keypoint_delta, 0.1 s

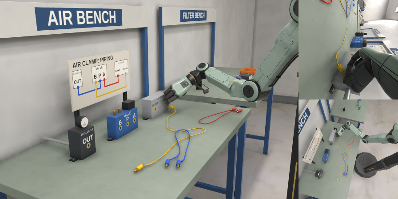R 85 447 1577, -67 66 34, -49 -4 -87, 0, tips 24 45 126, 27 59 127, 8 54 76, -14 52 67. Base. Camera 500, -1 26 96, 100 2 0

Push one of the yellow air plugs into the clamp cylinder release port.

R494500503500500499500500499t501514494i502488494m500500501r500500500 B500500500
